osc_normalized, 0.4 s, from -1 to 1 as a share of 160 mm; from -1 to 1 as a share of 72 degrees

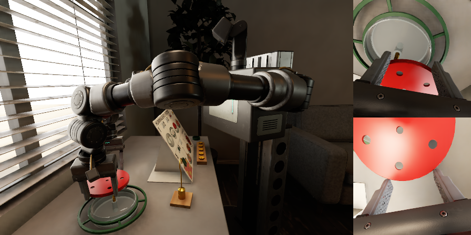R 619 -30 88, 2 17 -99, 99 -15 0, 70. L 641 123 88, -3 -17 -99, 99 -14 0, 71. Base. Camera 562 625 410, -32 -93 -20, -94 33 -3

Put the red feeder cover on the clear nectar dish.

[-0.113, 0.304, -0.014, 0.000, 0.000, -0.003, -0.27, -0.111, 0.307, -0.007, -0.001, -0.003, -0.010, -0.28, 0.000, 0.000, 0.000]
